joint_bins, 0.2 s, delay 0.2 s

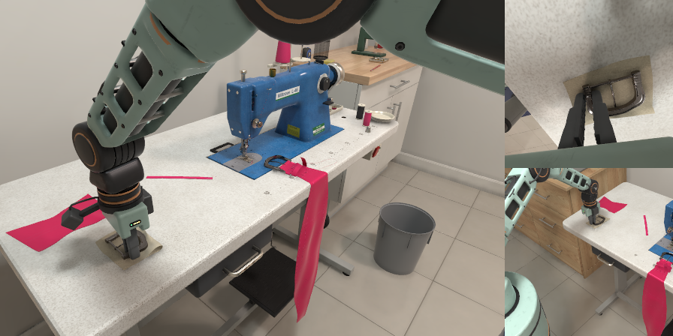R joints -25 67 -15 68 19 47 103, 685 197 -8, 0 0 -100, 99 -12 0, 10. Torso joints 123. Camera 237 392 425, 57 -66 -48, -75 -66 2

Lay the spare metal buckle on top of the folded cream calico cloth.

128 129 128 127 128 129 128 79 128
